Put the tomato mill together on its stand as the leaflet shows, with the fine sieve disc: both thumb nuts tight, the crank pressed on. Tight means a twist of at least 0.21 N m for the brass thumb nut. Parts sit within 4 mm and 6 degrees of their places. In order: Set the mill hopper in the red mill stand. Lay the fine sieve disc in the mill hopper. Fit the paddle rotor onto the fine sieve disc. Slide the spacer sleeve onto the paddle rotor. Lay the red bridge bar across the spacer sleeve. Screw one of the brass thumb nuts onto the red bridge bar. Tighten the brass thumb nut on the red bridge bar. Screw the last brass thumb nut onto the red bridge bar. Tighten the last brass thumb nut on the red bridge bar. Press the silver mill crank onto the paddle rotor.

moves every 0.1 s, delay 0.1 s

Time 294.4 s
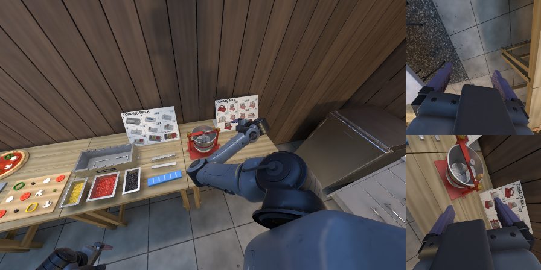C548 R547657401456571555501439579094e499636318 L399689246500600500527500596094e472644193 E426548

hold
hold
hold
hold
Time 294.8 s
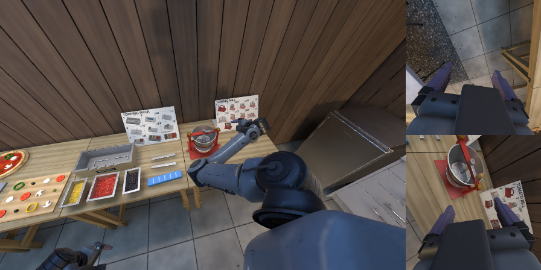C548 R547657401456571555501439580094e500636318 L399689246500600500527500596094e472644193 E426548

hold
hold
hold
hold
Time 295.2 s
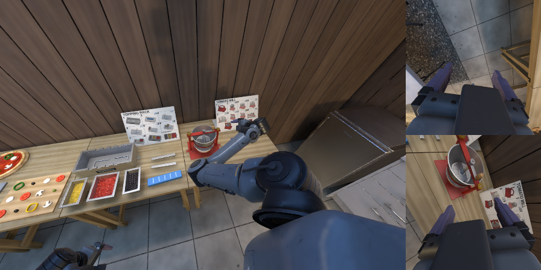C548 R547657401456571555501439580094e500636318 L399689246500600500527500596094e472644193 E426548

hold
hold
hold
hold
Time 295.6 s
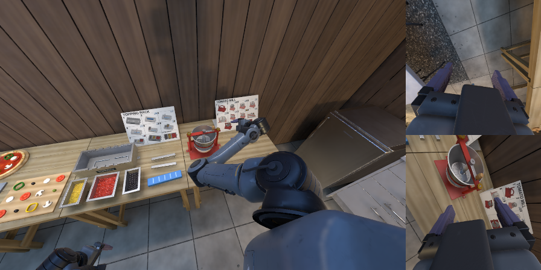C548 R547657401456571555501439580094e500636318 L399689246500600500527500596094e472644193 E426548

done
